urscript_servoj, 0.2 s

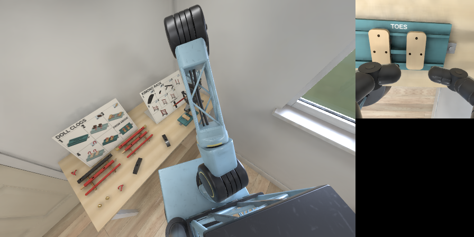R joints -9 42 -25 115 33 29 17, 644 -116 89, 1 -2 -100, 55 -83 2, 35, tips 0 -30 158, 30 125 157, 0 28 160, -30 125 157. Torso joints 503. Base. Camera 10 184 905, 56 -16 -81, -27 -96 0
servoj([-0.1587, 0.7390, -0.4313, 2.0001, 0.5758, 0.5043, 0.3040])
rq_move(197)
set_thumb([0.000, -0.030, 0.158])
set_index([0.030, 0.125, 0.157])
set_middle([0.000, 0.028, 0.160])
set_ring([-0.030, 0.125, 0.157])
set_torso([0.503])
set_base([0.000, 0.000, 0.0000])

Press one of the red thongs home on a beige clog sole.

servoj([-0.1692, 0.7246, -0.4462, 1.9994, 0.5608, 0.5256, 0.3156])
rq_move(196)
set_index([0.030, 0.124, 0.157])
